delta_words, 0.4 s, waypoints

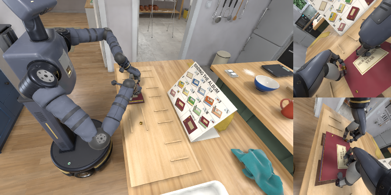R -45 690 692, 0 100 1, 26 -1 97, 32, tips 15 15 108, 15 80 109, 6 44 75, -10 40 66, -21 39 60. L -38 673 825, 0 100 0, -100 0 -5, 2, tips 14 -35 124, 20 -61 125, 7 -44 69, -10 -41 63, -21 -40 57. Base. Camera 725, 5 71 71, 100 -7 0

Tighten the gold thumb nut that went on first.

R down 6 near 1 tipaway 0 open 2t500499501i500501500m499500500r500499500l500500500 L right 1 down 1 away 2 tipaway 0 open 8t499506500i499495500m500500499l500500500
